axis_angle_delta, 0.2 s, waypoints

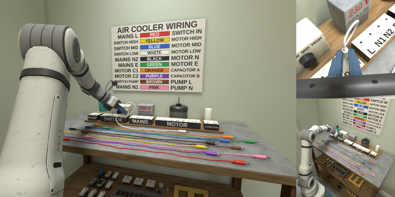R 684 94 68, 58 -51 -64, -66 -75 0, 10. Camera -55 -208 248, 97 22 -14, 22 -97 0

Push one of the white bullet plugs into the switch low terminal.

position: 0.0 0.0 -1.0; rotation: 0.34 0.94 -0.05 0.6; gripper: 0.0
